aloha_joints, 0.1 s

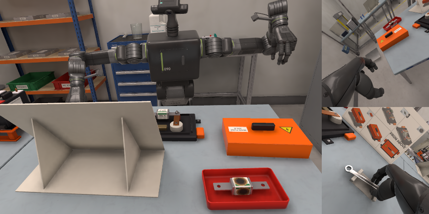R joints 132 96 -118 119 -104 58 -158, 445 -422 24, 4 0 -100, 99 9 4, 16, tips 15 31 124, 24 62 125, 6 62 125, -10 41 61, -22 40 55. L joints 128 100 -74 121 95 -96 22, 334 442 193, 0 0 -100, -100 0 0, 58, tips 15 -10 124, 24 -83 125, 7 -83 125, -10 -41 66, -21 -39 59. Torso joints 180. Base. Camera 1243 -34 467, -89 -5 -46, -1 100 -8
[2.242, 1.745, -1.287, 2.113, 1.666, -1.681, 0.380, 0.61, 0.015, -0.010, 0.124, 0.024, -0.083, 0.125, 0.007, -0.083, 0.125, -0.010, -0.041, 0.066, -0.021, -0.039, 0.059, 2.309, 1.668, -2.058, 2.071, -1.816, 1.017, -2.763, 0.16, 0.015, 0.031, 0.124, 0.024, 0.062, 0.125, 0.006, 0.062, 0.125, -0.010, 0.041, 0.061, -0.022, 0.040, 0.055, 0.180, 0.000, 0.000, 0.000]

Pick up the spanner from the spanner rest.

[2.242, 1.745, -1.287, 2.113, 1.666, -1.681, 0.380, 0.61, 0.016, -0.010, 0.124, 0.024, -0.084, 0.125, 0.007, -0.083, 0.125, -0.010, -0.041, 0.066, -0.021, -0.039, 0.059, 2.309, 1.668, -2.058, 2.071, -1.816, 1.017, -2.763, 0.17, 0.015, 0.031, 0.124, 0.024, 0.062, 0.125, 0.006, 0.061, 0.125, -0.010, 0.041, 0.065, -0.021, 0.038, 0.058, 0.180, 0.000, 0.000, 0.000]
